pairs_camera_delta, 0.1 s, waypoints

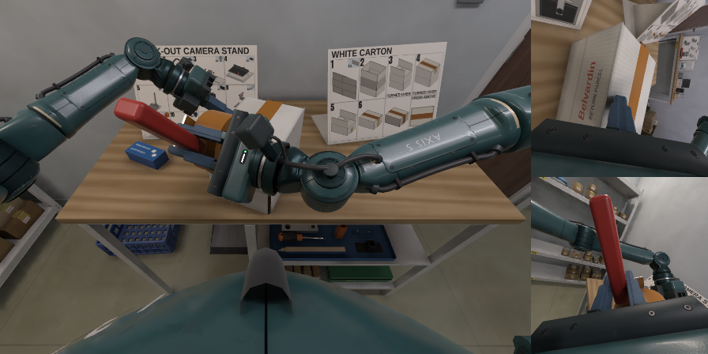R -119 -52 318, -92 -29 26, 31 -95 4, 23. L -92 -157 554, 76 39 52, 63 -28 -72, 0. Base. Head 0 48. Camera 1361, 0 -67 -74

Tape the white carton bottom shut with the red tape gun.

R: position x=-1 y=+0 z=-4 rotation rx=+0.4 ry=+0.0 rz=-0.1 grip=-23 | L: position x=+0 y=+4 z=+4 rotation rx=-0.5 ry=-1.2 rz=+0.9 | base forward=+0 left=+0 turn_left=+0.0 | head pan=+0.3 tilt=-0.5
